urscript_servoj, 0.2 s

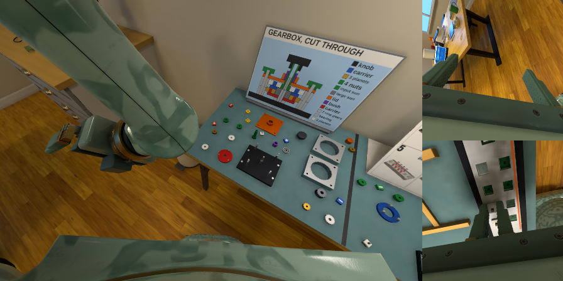R joints 97 129 -120 98 -111 69 71, 103 -650 799, 1 1 -100, -86 51 -1, 14. L joints 152 0 -134 138 157 -105 139, 291 241 1047, 3 85 -53, 20 -52 -83, 110. Torso joints 287. Base. Camera 158 2 1311, 56 3 -83, 5 -100 0
servoj([1.6982, 2.2462, -2.0875, 1.7050, -1.9398, 1.1983, 1.2399]) # right
rq_move(222) # right
servoj([2.6577, -0.0086, -2.3395, 2.4065, 2.7325, -1.8345, 2.4322]) # left
rq_move(0) # left
set_torso([0.287])
set_base([0.000, 0.000, 0.0000])

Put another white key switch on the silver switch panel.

servoj([1.6911, 2.2501, -2.0759, 1.7115, -1.9403, 1.2028, 1.2397]) # right
rq_move(254) # right
servoj([2.6562, -0.0068, -2.3411, 2.4083, 2.7291, -1.8332, 2.4330]) # left
set_base([0.000, 0.000, -0.0001])
